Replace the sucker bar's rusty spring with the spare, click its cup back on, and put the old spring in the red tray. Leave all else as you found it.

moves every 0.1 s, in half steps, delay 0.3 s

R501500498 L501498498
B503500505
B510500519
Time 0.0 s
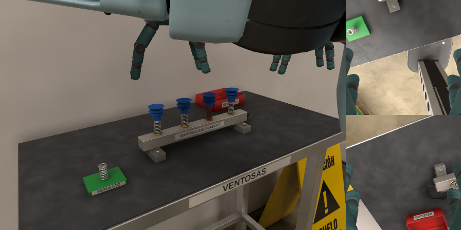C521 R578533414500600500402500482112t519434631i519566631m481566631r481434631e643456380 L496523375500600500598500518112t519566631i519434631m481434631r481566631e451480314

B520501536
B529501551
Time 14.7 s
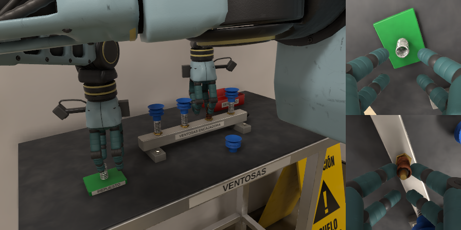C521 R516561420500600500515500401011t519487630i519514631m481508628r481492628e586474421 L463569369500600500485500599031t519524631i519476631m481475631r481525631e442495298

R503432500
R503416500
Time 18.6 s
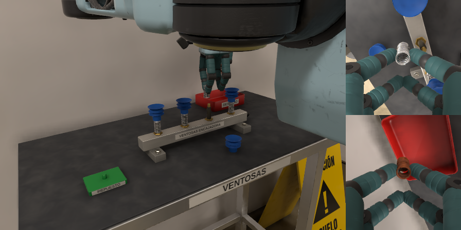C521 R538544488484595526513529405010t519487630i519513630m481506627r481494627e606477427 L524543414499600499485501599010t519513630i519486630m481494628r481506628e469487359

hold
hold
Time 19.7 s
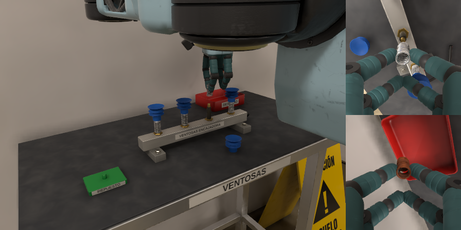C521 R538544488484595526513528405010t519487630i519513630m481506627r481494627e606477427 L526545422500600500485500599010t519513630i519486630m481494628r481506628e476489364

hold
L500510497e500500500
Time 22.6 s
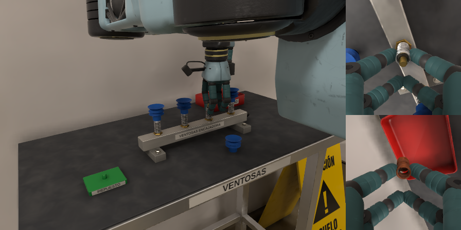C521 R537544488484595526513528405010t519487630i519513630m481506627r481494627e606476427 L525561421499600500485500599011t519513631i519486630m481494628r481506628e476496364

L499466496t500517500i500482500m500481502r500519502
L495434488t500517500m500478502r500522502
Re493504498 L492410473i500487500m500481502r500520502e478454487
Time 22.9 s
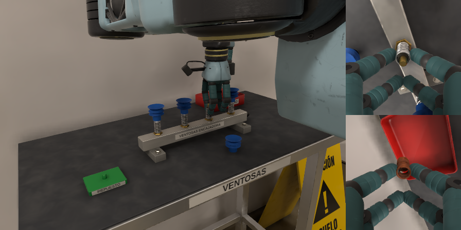C521 R537544488484595526513528405010t519487630i519513630m481506627r481494627e606476427 L525561421500600500485500599014t519515631i519484631m481493628r481507628e476496364

L490420440m500488501
L492452406
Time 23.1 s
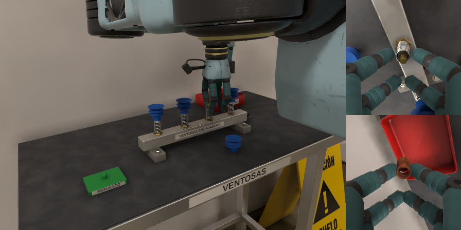C521 R537544488484595526513528405010t519487630i519513630m481506627r481494627e606476427 L525559421500600500485500599025t519520631i519480631m481488629r481512629e476495364

R499496496 L506504391
L526546393m500498500r500502500
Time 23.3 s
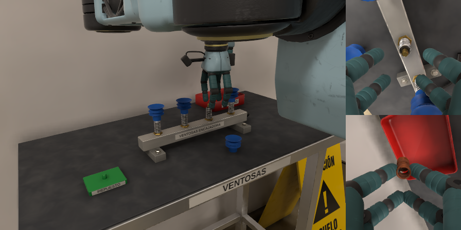C521 R537544488484595526513528405010t519487630i519513630m481506627r481494627e606476427 L525553420500600500485499599047t519532631i519469631m481474630r481527630e474492363

L551574413
L568582435e524538519
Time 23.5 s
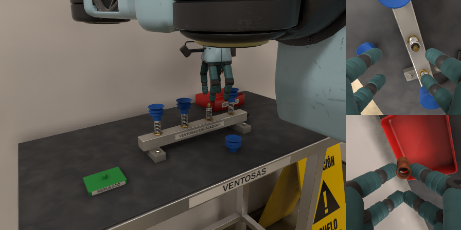C521 R537544488484595526513528405010t519487630i519513630m481506627r481494627e606476427 L524548414500600501485499599050t519533631i519467631m481469631r481531631e470489360

L569566464e538532528
L561544484e536520527
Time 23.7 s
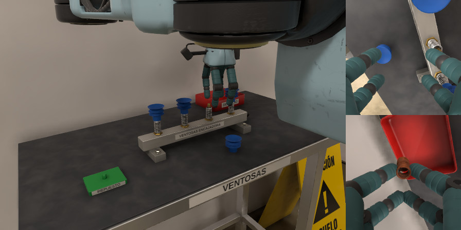C521 R537544488484595526513529405010t519487630i519513630m481506627r481494627e606476427 L525550406499600501485499599050t519533631i519467631m481468631r481532631e466490357

L539524496
hold
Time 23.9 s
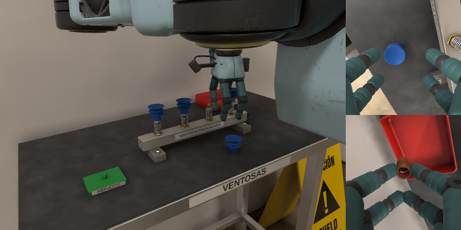C521 R537544488484595526513528405010t519487630i519513630m481506627r481494627e606476427 L530557400499600501485499599050t519533631i519467631m481467631r481533631e467493358

hold
hold
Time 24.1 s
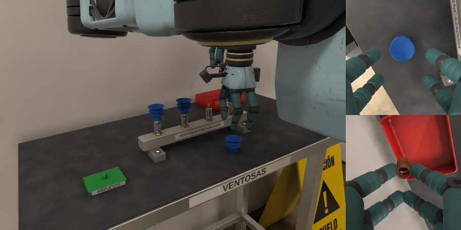C521 R537544488484595526513528405010t519487630i519513630m481506627r481494627e606476427 L536561398499600500485500599050t519533631i519467631m481467631r481533631e470495360

hold
hold
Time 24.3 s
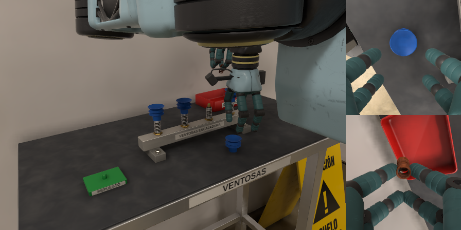C521 R537544488484595526513528405010t519487630i519513630m481506627r481494627e606476427 L538562398499600500485500599050t519533631i519467631m481467631r481533631e472495361

L499510496
L497522497
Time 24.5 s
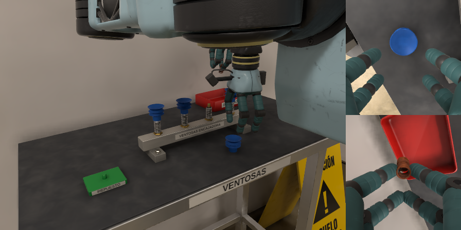C521 R537544488484595526513528405010t519487630i519513630m481506627r481494627e606476427 L538563398500600500485500599050t519533631i519467631m481467631r481533631e472496362

L497542497
L497556497
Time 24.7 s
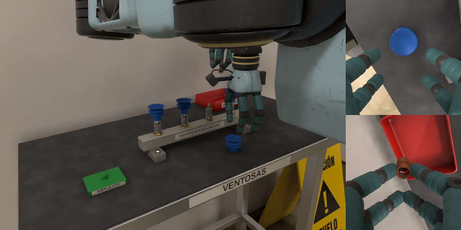C521 R537544488484595526513528405010t519487630i519513630m481506627r481494627e606476427 L538563398500600500485500599050t519533631i519467631m481467631r481533631e472496362

L497556497
L499546496
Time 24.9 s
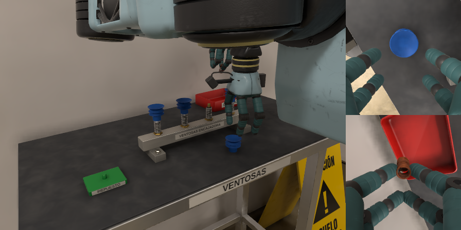C521 R537544488484595526513528405010t519487630i519513630m481506627r481494627e606476427 L538565398499600500485500599050t519533631i519467631m481467631r481533631e472496361

L500528497
hold
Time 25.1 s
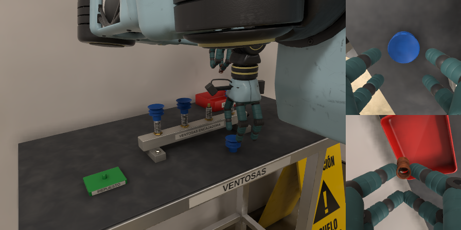C521 R537544488484595526513528405010t519487630i519513630m481506627r481494627e606476427 L538569398500600500485500599050t519533631i519467631m481467631r481533631e473498361

hold
hold
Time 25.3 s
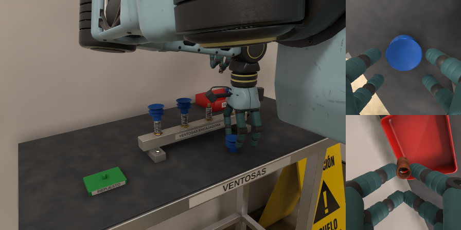C521 R537544488484595526513528405010t519487630i519513630m481506627r481494627e606476427 L538573398500600500485500599050t519533631i519467631m481467631r481533631e473501361

hold
Lt500494500i500506500m500506500r500494500
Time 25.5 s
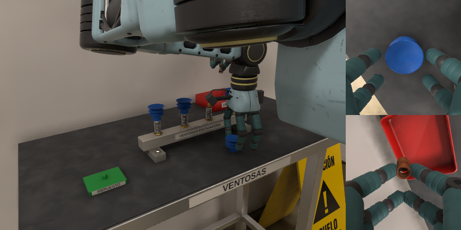C521 R537544488484595526513528405010t519487630i519513630m481506627r481494627e606476427 L538574398500600500485500599050t519533631i519467631m481467631r481533631e473501361

Lt500488500i500512500m500512500r500488500
Rt500511496i500480490 Lt500488500i500512500m500512500
Li500508500m500508500
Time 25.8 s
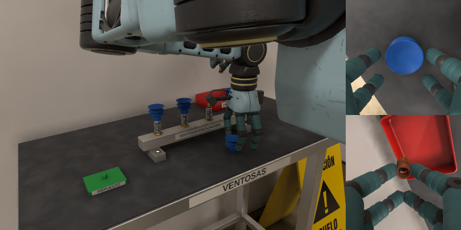C521 R537544488484595526513528405010t519487630i519513630m481506627r481494627e606476427 L538574398500600500485500599050t519533631i519467631m481467631r481533631e473501361

Lt500498499i500505499m500503499r500497499
Lt500495498i500510497m500506498r500494498
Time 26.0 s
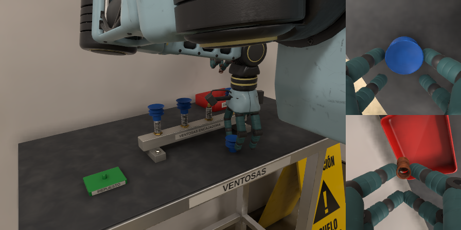C521 R537544488484595526513528405010t519487630i519513630m481506627r481494627e606476427 L538574398500600500485500599036t519526631i519473631m481474631r481526631e473501361

L500498497t500493497i500513496m500508497r500491497
L499486498
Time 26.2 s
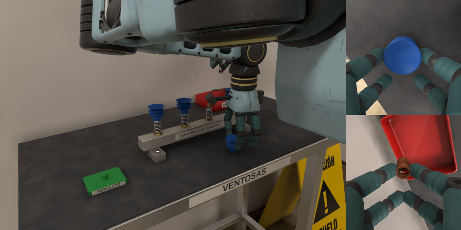C521 R537544488484595526513528405010t519487631i519513630m481506627r481494627e606476427 L538574398500600500485500599034t519524631i519474632m481479631r481522631e473501361

L497468503t500490498i500515496m500508498r500493498
L489442520
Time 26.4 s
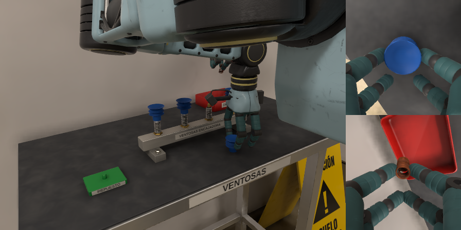C521 R537544488484595526513528405010t519487631i519513630m481506627r481494627e606476427 L538574398500600500485500599033t519524631i519475631m481481630r481519630e473501361

L477420541
L466408561
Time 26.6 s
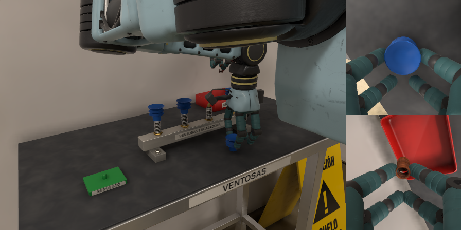C521 R537544488484595526513528405010t519487631i519513630m481506627r481494627e606476427 L538573398500600500485500599031t519523630i519476631m481485628r481514628e473501361

L458404577e502452506
L453410583
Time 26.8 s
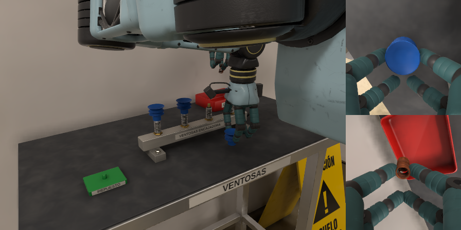C521 R537544488484595526513528405010t519487631i519513630m481506627r481494627e606476427 L537569400500600500485500599029t519522631i519477631m481489628r481512628e473500361

L455420585
L461446571
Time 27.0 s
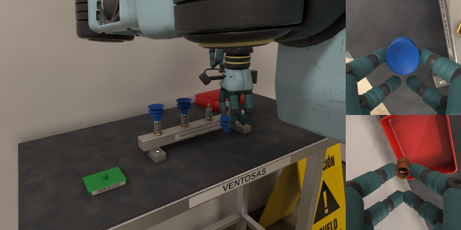C521 R537544488484595526513528405010t519487631i519513630m481506627r481494627e606476427 L534561405500600500485500599028t519522631i519477631m481490627r481511627e472496361

L471472552
L482490531
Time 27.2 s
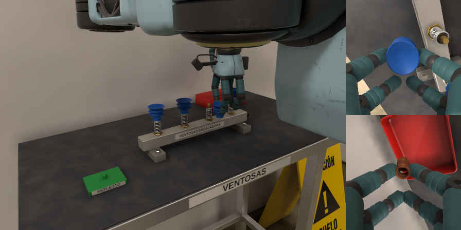C521 R537544488484595526513528405010t519487631i519513630m481506627r481494627e606476427 L530554412500600500485500599028t519521631i519478631m481490627r481511627e473493362

hold
hold
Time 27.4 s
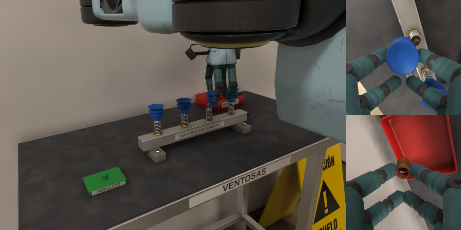C521 R537544488484595526513528405010t519487631i519513630m481506627r481494627e606476427 L527550418500600500485500599027t519521631i519478631m481490627r481511627e474490363

hold
hold
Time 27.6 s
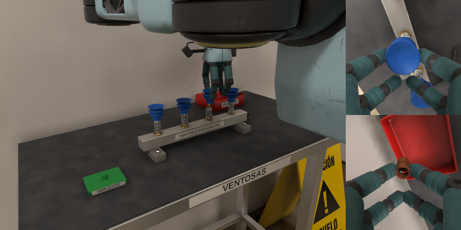C521 R537544488484595526513528405010t519487631i519513630m481506627r481494627e606476427 L526549421500600500485500599028t519522631i519477631m481490627r481511627e475490363

Lt500489496i500518494m500503498r500496498
L499500496t500481492i500530487m500514492r500484492
L499502496t500474488i500539479m500523486r500477486
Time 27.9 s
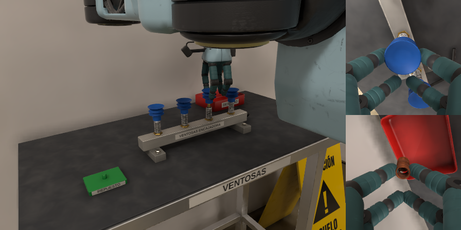C521 R537544488484595526513528405010t519487631i519513630m481506627r481494627e606476427 L525549421500600500485500599030t519522631i519476631m481490627r481511627e475490364

L499504496m500519488r500480488
L499510496i500540479m500518489r500482489
L497512497
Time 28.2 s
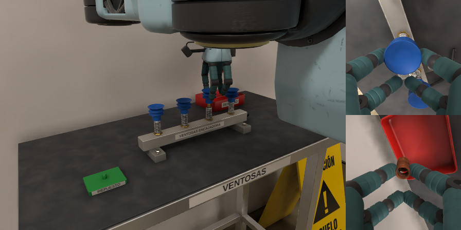C521 R537544488484595526513528405010t519487631i519513630m481506627r481494627e606476427 L525549421500600500485500599031t519523631i519476631m481493626r481507626e475490363

L499510498
hold
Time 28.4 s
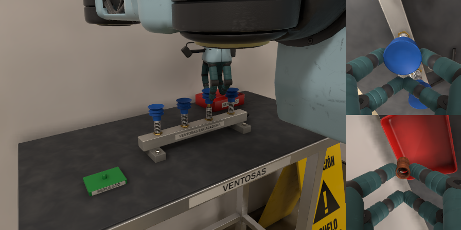C521 R537544488484595526513528405010t519487631i519513630m481506627r481494627e606476427 L525550421500600500485500599031t519523630i519476631m481495625r481505625e475490363

L500502497
hold
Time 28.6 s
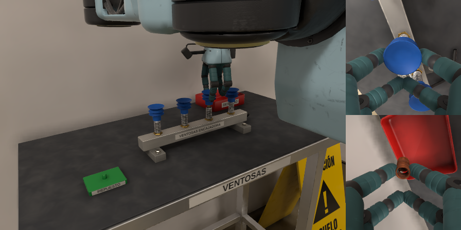C521 R537544488484595526513528405010t519487631i519513630m481506627r481494627e606476427 L525551421500600500485500599031t519523630i519476631m481495625r481505625e475491363

hold
hold
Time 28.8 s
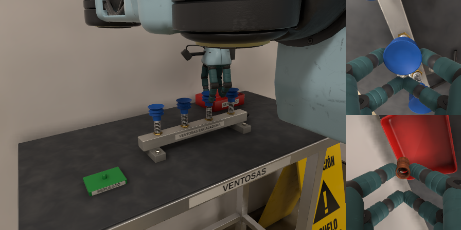C521 R537544488484595526513528405010t519487631i519513630m481506627r481494627e606476427 L525551421500600500485500599031t519523630i519476631m481495625r481505625e475491363

L500506497
L500512497
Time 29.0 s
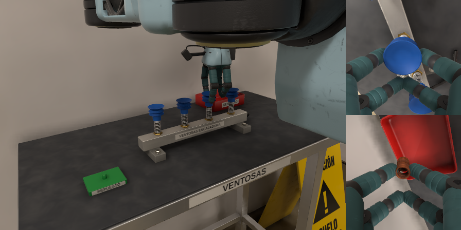C521 R537544488484595526513528405010t519487631i519513630m481506627r481494627e606476427 L525552421500600500485500599031t519523630i519476631m481495625r481505625e475491363

R500498497 L500518497
L500520497
L499522498
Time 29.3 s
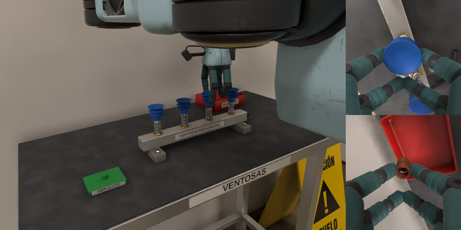C521 R537544488484595526513528405010t519487631i519513630m481506627r481494627e606476427 L525552421500600500485500599031t519523630i519476631m481495625r481505625e475491363

L499522498
hold
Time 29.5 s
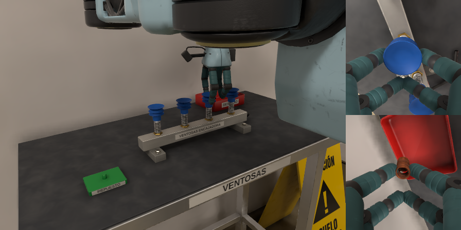C521 R537544488484595526513529405010t519487631i519513630m481506627r481494627e606476427 L525552421499600500485500599031t519523630i519476631m481495625r481505625e475492363

hold
L497510497
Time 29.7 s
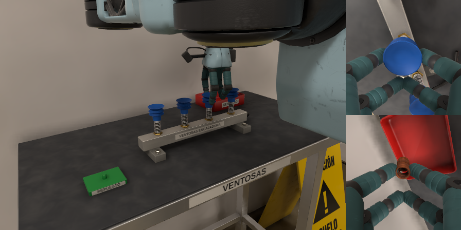C521 R537544487484595526513529405010t519487631i519513630m481506627r481494627e606476427 L525553421499600500485500599031t519523630i519476631m481495625r481505625e476492364

L499502496
L499496496
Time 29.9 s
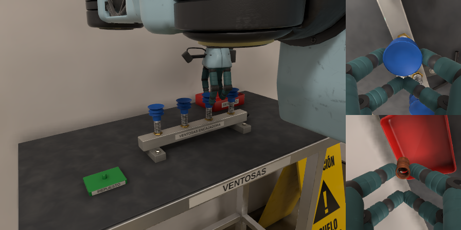C521 R537544487484595526513529405010t519487631i519513630m481506627r481494627e605476427 L525553421499600500485500599031t519523630i519476631m481495625r481505625e476492364

L499492496
L499492496
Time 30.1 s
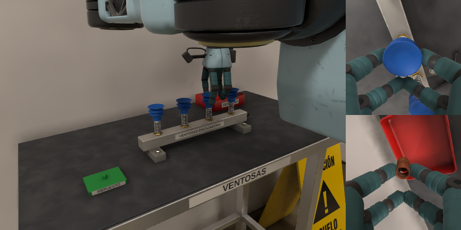C521 R537544488484595526513529405010t519487631i519513630m481506627r481494627e605476427 L525553421498600500485500599031t519523630i519476631m481495625r481505625e476492364

hold
hold
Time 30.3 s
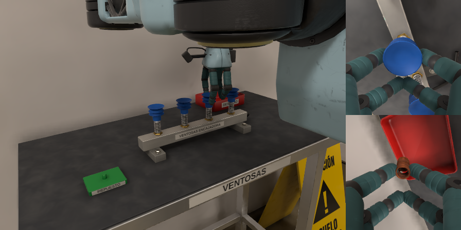C521 R537544488484595526513528405010t519487631i519513630m481506627r481494627e605476427 L525553421499600500485500599031t519523630i519476631m481495625r481505625e476492364

L499496496t500480492i500531486m500514492r500486492
R500500494 L499498496t500493498i500511497m500505498r500495498
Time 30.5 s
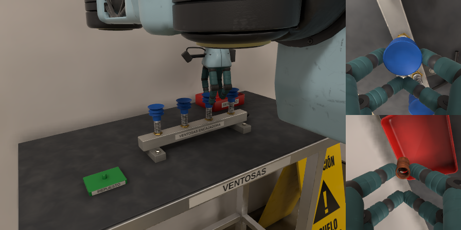C521 R537544488484595526513528405010t519487631i519513630m481506627r481494627e606476427 L525553421499600500485500599031t519523630i519476631m481495625r481505625e475492364

R502510496 Lt500501500i500499500m500499500r500501500
R503524497 L499496496t500503500i500497500m500497500r500503500
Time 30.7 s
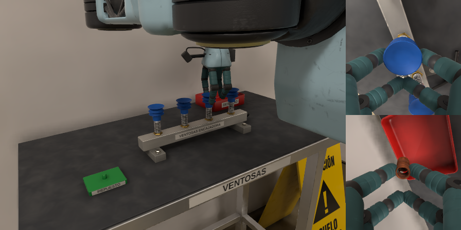C521 R537544488484595526513528405010t519487631i519513630m481506627r481494627e606476427 L525553421500600500485500599031t519523630i519476631m481495625r481505625e475492363

R504550502 L499486496t500504500i500495500m500495500r500505500
R507574505 L500470497t500510500i500489500m500481504r500519504e500484500
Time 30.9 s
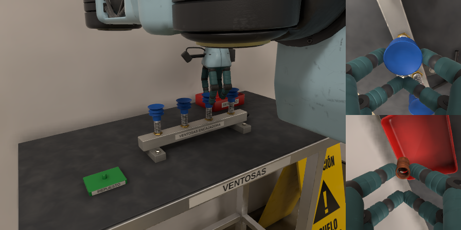C521 R537544488484595526513528405010t519487631i519513630m481506627r481494627e606476427 L525553421500600500485500599033t519524630i519475631m481494625r481506625e475492363

R507592505 L497444497t500511501i500493500m500479505r500521505e500470497
R507598505 L491422492t500505500i500496500m500481504r500519504e496458495
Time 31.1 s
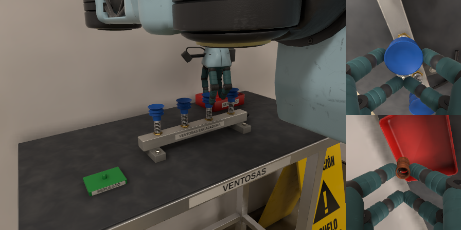C521 R537546488484595526513528405010t519487631i519513630m481506627r481494627e606477427 L525552421500600500485500599037t519526630i519473631m481492626r481508625e475492363

R506594500 L469414479t500499500m500488502r500512502
R503580500 L446416465t500497500i500501500m500493501
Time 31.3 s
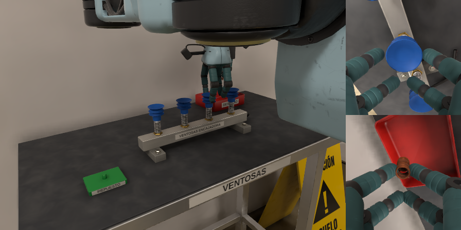C521 R538552489484595526513528405010t519486631i519513630m481506627r481494627e605479428 L525550421500600500485500599047t519532630i519468631m481484628r481516628e475491363

R502562496 L424428452
R499544496 L416442449
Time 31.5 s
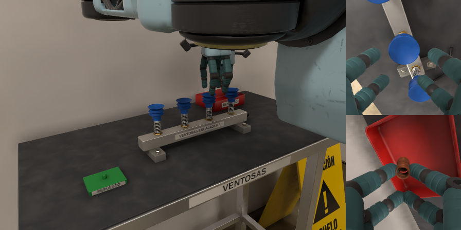C521 R538561489484595526513528405010t519486631i519513630m481506627r481494627e604483428 L524544421500600500485500599053t519535631i519466631m481473630r481528630e475488363

R499526496 L428458457
Ri500482491 L447472467r500501500
